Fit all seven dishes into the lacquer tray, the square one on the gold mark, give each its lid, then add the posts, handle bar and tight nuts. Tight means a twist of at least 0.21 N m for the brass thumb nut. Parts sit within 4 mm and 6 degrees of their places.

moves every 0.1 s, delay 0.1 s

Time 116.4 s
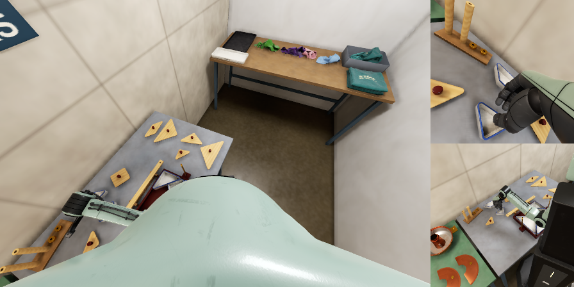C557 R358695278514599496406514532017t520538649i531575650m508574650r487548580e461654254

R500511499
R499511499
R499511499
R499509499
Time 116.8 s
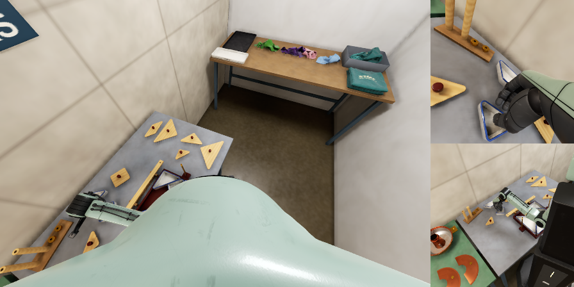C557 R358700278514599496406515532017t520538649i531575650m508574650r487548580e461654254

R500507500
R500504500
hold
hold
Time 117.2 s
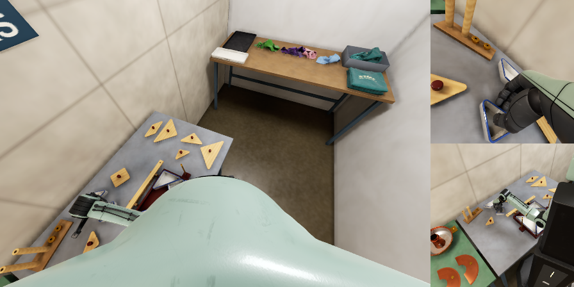C557 R358703277514599496406515532017t520538649i531575650m508574650r487548580e462654254

Rt500502500i500498500m500498500
Rt500505500i500495500m500495500
Rm500495500
Rt500505500i500495500m500495500
Rt500504500i500495500m500495500
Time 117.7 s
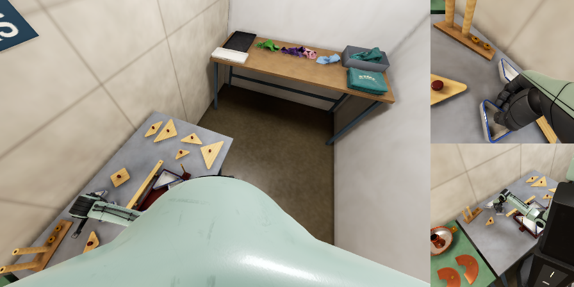C557 R358703277514599496406514532009t520542649i531570650m508570650r487548580e462654254

Rt499504500i500495500m500495500
Rt499499500i500494500m500495500
Rt500506498i499497499m500497498
Rt502520492i498492496m499492495r500500497
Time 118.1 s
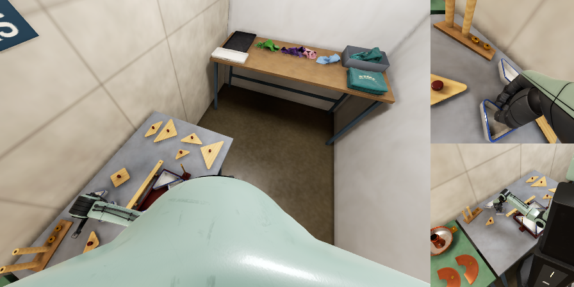C557 R358703277514599496406514532002t519544649i531565650m508565650r487548580e462654254

Rt504532486i497488494m499488493r500500496
Rt505533484i496485493m499486492
Rt504532485m499485492r500500496
hold
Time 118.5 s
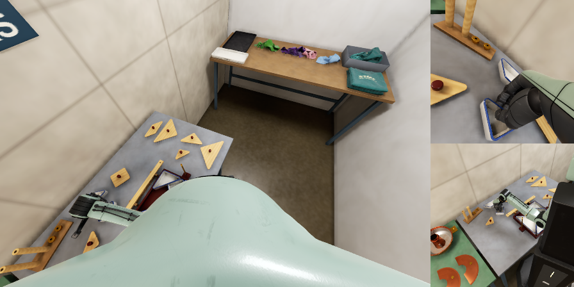C557 R358703277514599496406514532000t520548647i530565649m510564649r487548576e462654254

Ri497484493m496485492r500500497
Rr500501497
hold
Rr500501497
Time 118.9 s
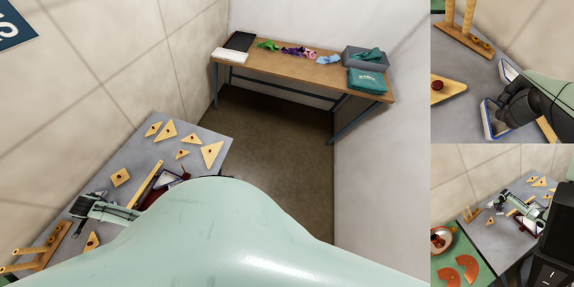C557 R358703277514599496406514532000t519548647i529565650m508564649r487549572e462654254

R500499500
R500496500r500501497
R500491501
R500483501
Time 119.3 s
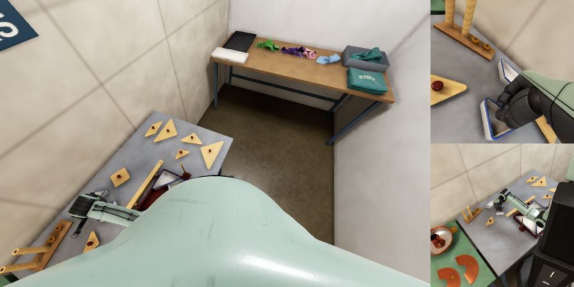C557 R358702277514599496406514532000t519548647i529565650m508564649r487550568e462654254

R502476501r500501499
R509471502500500501500
R518471504
R531479508500500501500
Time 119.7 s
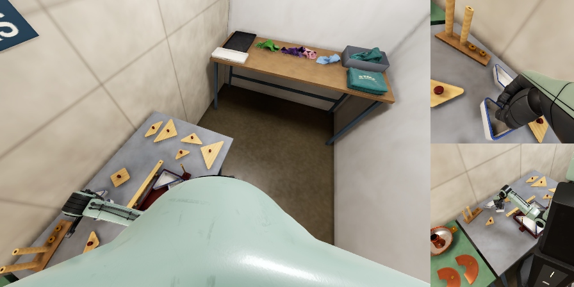C557 R360691278512599496406513532000t519548647i529565650m508564649r487551567e462654254

R541489511501500502500
R546496512501500502500
R547498512501500502500
R546500512501500502500
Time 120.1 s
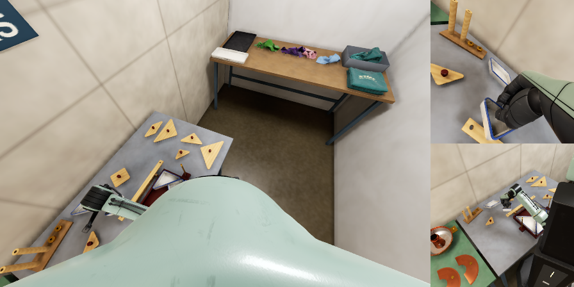C557 R377686283508600498406509533000t519548647i529565650m508564649r487551567e475658253

R546501513501501502500
R546501514501501502500
R547500515501500502500
R546500514501500502500
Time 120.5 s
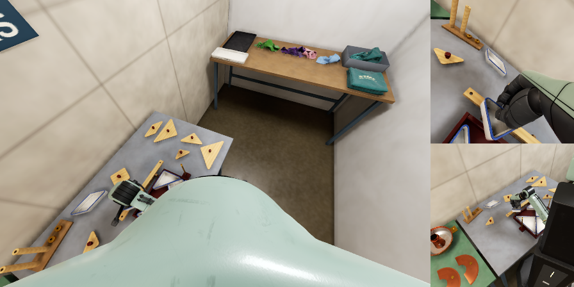C557 R395686288504600499406504534000t519548647i529565650m508564649r487551567e493662248

R544500512501501502500t504530486i498484493
R541500511501501501500
R538500509501500501500
R531503507501500501500
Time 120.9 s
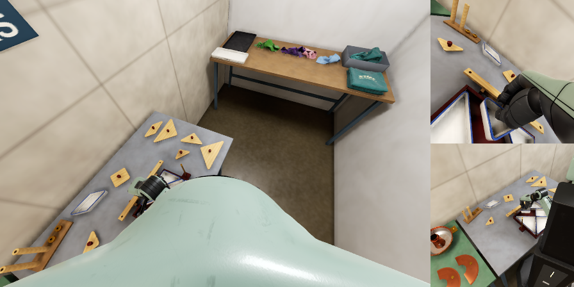C557 R414686294500600500406500534000t519548648i530564649m508564649r487551567e507661240

R522507506
R514508504
R508507502
hold
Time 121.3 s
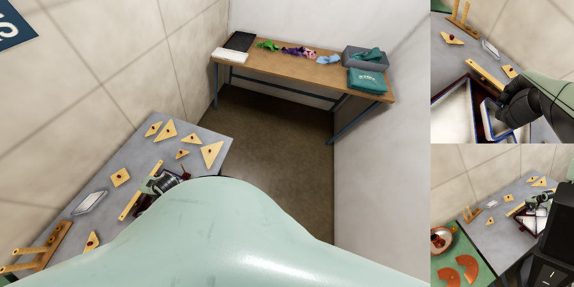C557 R425688296499600501406499534000t519548648i530564649m508564649r487551567e513660233

hold
R500500500
hold
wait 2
R499502499502501500500
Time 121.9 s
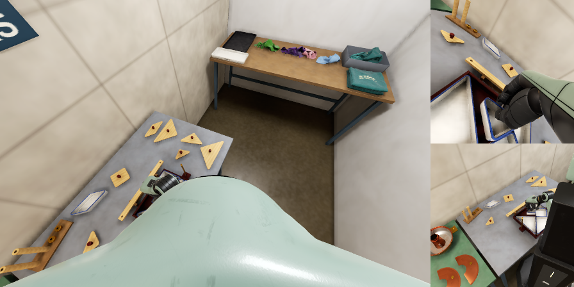C557 R425689297499600501406499534000t519548648i530564649m508564649r487551567e513660232

R499505499503502500500
R499507498502502499500
R498508498
R499508499
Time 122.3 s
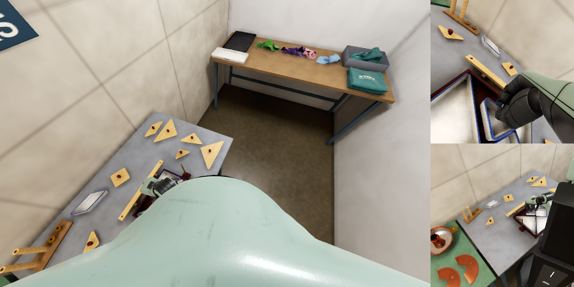C557 R425692296500600504407499536000t519548648i530564649m508564649r487551567e515660231

R500508499
R501508499
R501507499
R500507500
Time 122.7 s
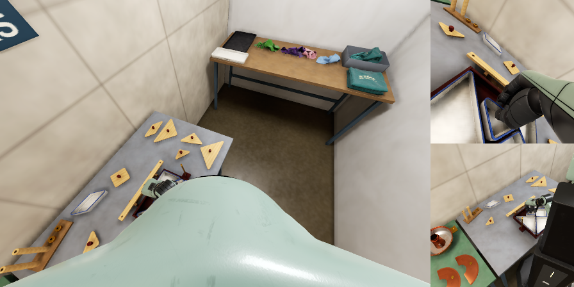C557 R425695296500600504407499536000t519548648i530564649m508564649r487551567e517659231

R500508500
R501508499
R502506499
R502503499
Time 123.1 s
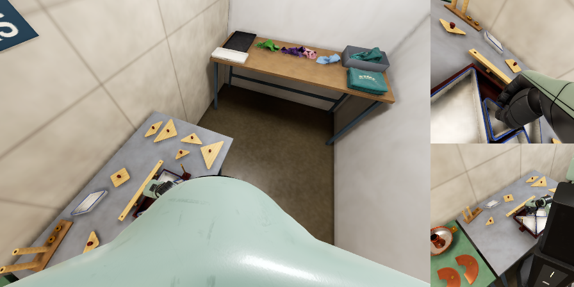C557 R425698295500600504407499536000t519548648i530564649m508564649r487551567e518659230

R501501499
hold
R500500500t503530486i497485493
hold
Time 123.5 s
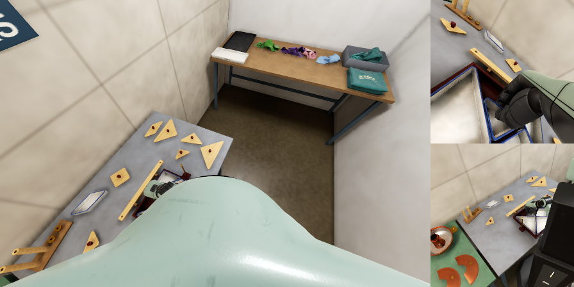C557 R425699295500600504407499536000t519548648i530564649m508564649r487551567e518659229

hold
hold
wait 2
R500500500t501516494i498493497m500492496
Rt499500500i500499500m500499500
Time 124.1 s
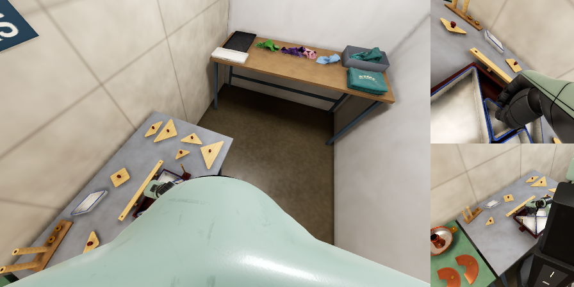C557 R425699295500600504407499536000t519548648i531564649m508564649r487551567e518659229

Rt500499500i500501500m500501500
hold
Rt500500499i500501499m500501499
Ri500501500
